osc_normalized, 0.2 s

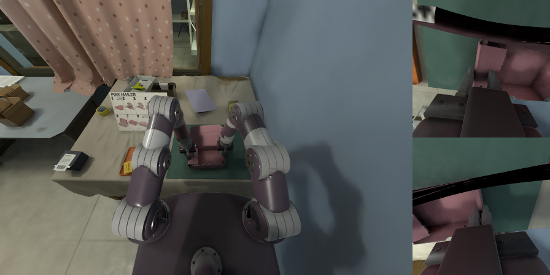R 460 -114 820, 0 0 -100, 6 -100 0, 9. L 444 105 823, 2 -8 -100, 6 -99 8, 33. Base. Head 0 54. Camera 14 0 1623, 58 0 -81, 0 -100 0

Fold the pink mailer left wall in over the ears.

[0.000, 0.000, 0.000, 0.000, 0.000, 0.000, 0.89, 0.015, -0.010, -0.014, 0.142, -0.034, -0.002, 0.29, 0.000, 0.000, 0.000, 0.000, 0.000]
